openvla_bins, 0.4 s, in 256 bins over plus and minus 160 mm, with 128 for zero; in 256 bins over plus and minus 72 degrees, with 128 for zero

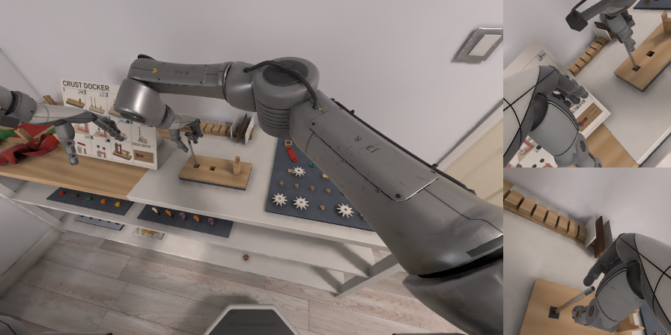R -214 -82 627, 2 68 73, 50 -64 58, 19, tips 15 26 134, 16 75 135, 7 47 79, -11 43 71. L -431 -55 504, 0 70 72, -46 64 -62, 104, tips 9 10 133, 25 -112 135, 6 -113 135, -11 -113 131. Base. Head 0 46. Camera 529, 0 -70 -72

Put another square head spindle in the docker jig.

129 116 116 127 128 128 46 128 128 128 128 128 128 128 128 128 128 128 128 128 128 128 128 128 128 255 128 128 128 128 128 128 128 128 128 128 128 128 128 128 128 128 128
